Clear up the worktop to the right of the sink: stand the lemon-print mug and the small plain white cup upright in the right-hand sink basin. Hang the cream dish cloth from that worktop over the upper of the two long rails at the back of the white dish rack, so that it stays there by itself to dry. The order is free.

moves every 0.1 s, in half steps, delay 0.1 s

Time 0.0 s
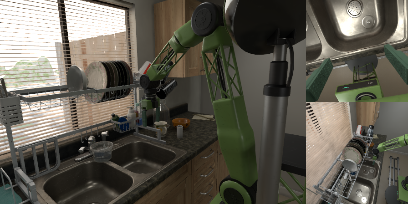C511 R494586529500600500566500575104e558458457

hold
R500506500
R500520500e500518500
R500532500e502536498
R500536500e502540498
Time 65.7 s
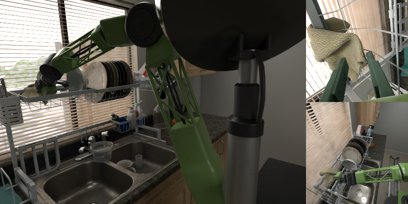C511 R359532490438558553544582463036e500470408

R506440489507486482507
R503438487508480478500
R512434481509474474500
R526434468510470471505
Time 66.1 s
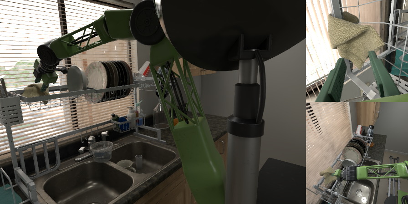C511 R361518487441565548562575476043e503469407

R543442452510464471500
R559442439510462471505
R563446438510460471500
R559448439511458473504
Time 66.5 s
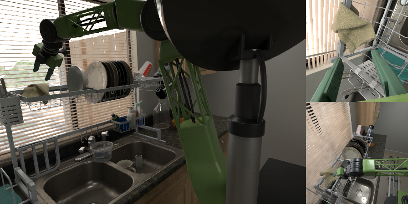C511 R372506475444574537580560502053e513466402

R559450441509458476500
R552454446508462480500
R539468461505470485500
R524482477502482489500
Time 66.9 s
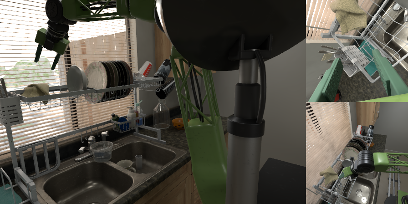C511 R384496463446580527584547528057e521464398

R509492492501492496500
R502498498500498498503
R500500500500500500500
hold
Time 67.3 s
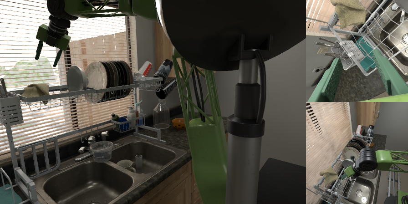C511 R385495462447581525584545532060e522464398

hold
hold
hold
hold
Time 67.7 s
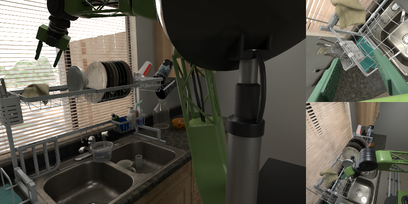C511 R385495462447581525583545532060e522464398

hold
hold
hold
hold
